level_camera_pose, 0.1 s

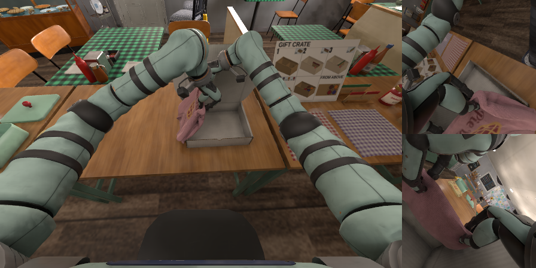R -1 332 466, -28 95 16, -96 -28 -6, 3, tips 12 27 105, 18 43 106, 1 43 105. L 14 336 343, -29 94 16, -96 -28 -5, 3, tips 12 -25 105, 18 -40 105, 3 -41 106. Base. Head 0 47. Camera 542, 0 82 57, 100 0 0
R500583366472595516404472494003t500500500i500500500m500500500 L504584336471594516404472495003t500500500i500500500m500500500 B500500500 E500500

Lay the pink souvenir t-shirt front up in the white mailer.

R502585367469594516405470495000t505534483i497479489m503490494 L505585337469594516405469495000t505465484i497520489m501512494
